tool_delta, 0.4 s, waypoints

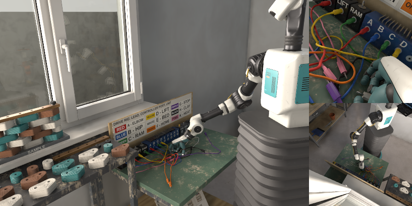R 104 783 1375, -12 96 -25, -90 0 44, 11, tips 17 28 106, 17 66 108, 6 43 74, -10 40 66, -21 39 59. Base. Camera 783, -1 30 95, 100 4 0

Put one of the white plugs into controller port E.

R474500494500500500501t500499500i500499500m500500500r500500499l500500500 B500500500
